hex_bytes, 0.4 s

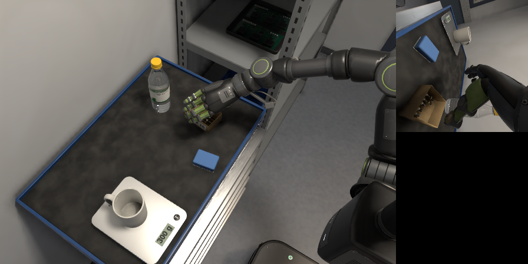R 34 795 577, -46 81 36, -74 -13 -66, 83, tips 16 -12 108, 25 110 104, 7 112 109, -11 107 108, -31 105 85. Camera 912, 2 85 53, 100 -2 0

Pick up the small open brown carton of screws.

8236A689A81A74060A0008008008008008008008008008008017E980C800800800
